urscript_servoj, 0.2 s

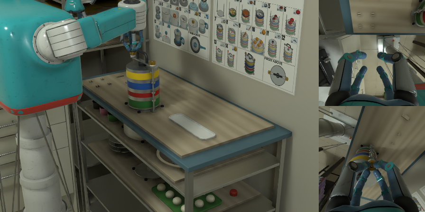R joints 97 3 -69 48 -91 93 -93, 490 81 241, 0 0 -100, 92 -39 0, 15, tips 0 -14 123, 14 0 123, 0 14 123, -15 0 123. L joints 98 88 -85 124 -71 85 4, 364 327 300, 1 0 -100, 65 -76 0, 38, tips 0 26 123, 26 0 123, 0 -26 123, -25 0 123. Torso joints 507. Base. Camera -493 -1446 750, 54 74 -39, 80 -60 -2
servoj([1.6908, 0.0557, -1.1958, 0.8430, -1.5879, 1.6296, -1.6312]) # right
rq_move(225) # right
set_thumb([0.000, -0.014, 0.123]) # right
set_index([0.014, 0.000, 0.123]) # right
set_middle([0.000, 0.014, 0.123]) # right
set_ring([-0.015, 0.000, 0.123]) # right
servoj([1.7159, 1.5403, -1.4839, 2.1562, -1.2423, 1.4813, 0.0701]) # left
rq_move(178) # left
set_thumb([0.000, 0.026, 0.123]) # left
set_index([0.026, 0.000, 0.123]) # left
set_middle([0.000, -0.026, 0.123]) # left
set_ring([-0.025, 0.000, 0.123]) # left
set_torso([0.507])
set_base([0.000, 0.000, 0.0000])

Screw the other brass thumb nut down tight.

servoj([1.6890, 0.0520, -1.2052, 0.8359, -1.5834, 1.6228, -2.0227]) # right
set_thumb([0.000, -0.015, 0.124]) # right
servoj([1.7152, 1.5410, -1.4843, 2.1565, -1.2429, 1.4805, 0.0693]) # left
set_thumb([0.000, 0.025, 0.123]) # left
set_index([0.025, 0.000, 0.123]) # left
set_base([0.000, 0.000, -0.0001])
